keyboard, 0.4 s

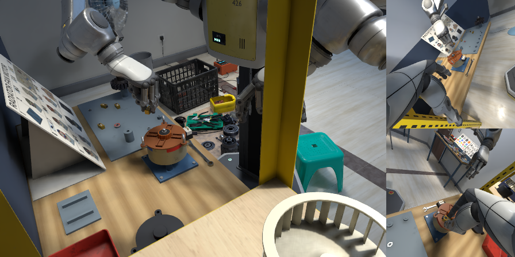R -153 403 703, 1 100 1, 90 0 -43, 0, tips 17 39 134, 18 62 136, 7 49 68, -11 47 60. L 139 366 566, 0 100 0, 99 0 -15, 104, tips 9 10 133, 26 -112 134, 7 -112 135, -11 -43 71. Base. Camera 553, -5 56 82, 100 8 0

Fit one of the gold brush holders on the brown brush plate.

R> d14 f2 s41 k1 q3 x1 L> x1
